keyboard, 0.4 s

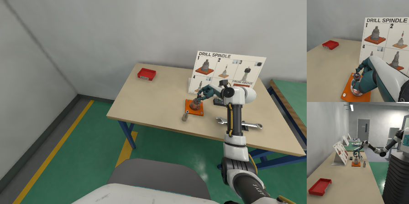R 283 502 456, -61 79 11, 18 0 98, 17, tips 15 24 124, 15 70 126, 6 43 74, -10 40 66, -21 39 60. Base. Camera 628, 0 78 63, 100 0 0

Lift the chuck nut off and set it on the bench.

> d1 f1 w1 q15 x1
